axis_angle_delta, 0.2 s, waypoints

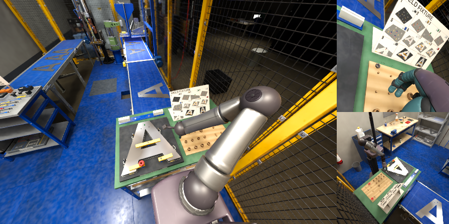R 430 -91 190, -5 -6 -100, 88 -47 -2, 54, tips 15 12 124, 24 81 125, 6 81 125, -10 41 66, -22 39 60. Base. Camera 19 129 896, 66 -20 -72, -29 -96 0

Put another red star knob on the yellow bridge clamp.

position: -1.3 -11.1 -1.0; rotation: 0.09 -0.06 0.99 11.6; gripper: 5.4; thumb: 0.0 0.0 0.0; index: 0.0 0.0 0.0; middle: 0.0 -0.1 0.0; ring: 0.0 0.0 -0.1; little: 0.0 0.0 0.0
base: 0.0 -0.1 0.0
